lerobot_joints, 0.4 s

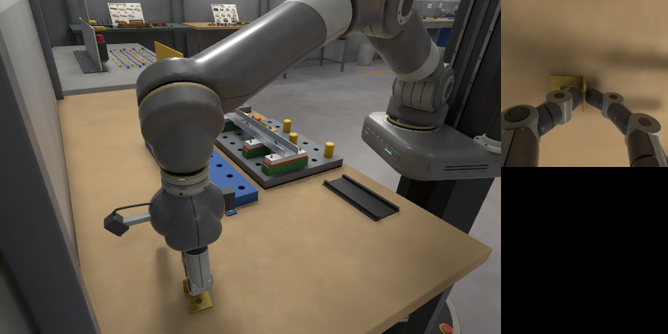R joints -37 55 -3 57 -24 83 87, 649 404 894, 1 -5 -100, 26 -97 5, 0, tips 0 -14 176, 30 125 157, 0 10 179, -30 124 157. Torso joints 699. Base. Camera 614 757 1282, -12 -87 -48, -99 12 3
{"j1.pos": -36.9, "j2.pos": 54.8, "j3.pos": -2.9, "j4.pos": 56.5, "j5.pos": -24.2, "j6.pos": 82.8, "j7.pos": 86.6, "grip.pos": 0, "thumb_x.pos": 0.0, "thumb_y.pos": -13.6, "thumb_z.pos": 176.2, "index_x.pos": 30.3, "index_y.pos": 124.7, "index_z.pos": 156.8, "middle_x.pos": 0.0, "middle_y.pos": 9.9, "middle_z.pos": 178.7, "ring_x.pos": -30.3, "ring_y.pos": 124.4, "ring_z.pos": 157.3, "t1.pos": 699.2, "forward.pos": 0.0, "left.pos": 0.0, "turn_left.pos": 0.0}

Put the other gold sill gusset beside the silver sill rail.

{"j1.pos": -35.4, "j2.pos": 49.2, "j3.pos": -2.4, "j4.pos": 61.4, "j5.pos": -24.6, "j6.pos": 83.2, "j7.pos": 82.0, "grip.pos": 0, "thumb_x.pos": 0.0, "thumb_y.pos": -0.3, "thumb_z.pos": 169.3, "index_x.pos": 30.3, "index_y.pos": 113.0, "index_z.pos": 166.1, "middle_x.pos": 0.0, "middle_y.pos": -13.0, "middle_z.pos": 166.6, "ring_x.pos": -30.3, "ring_y.pos": 112.9, "ring_z.pos": 166.3, "t1.pos": 699.2, "forward.pos": 0.1, "left.pos": 0.0, "turn_left.pos": 0.0}
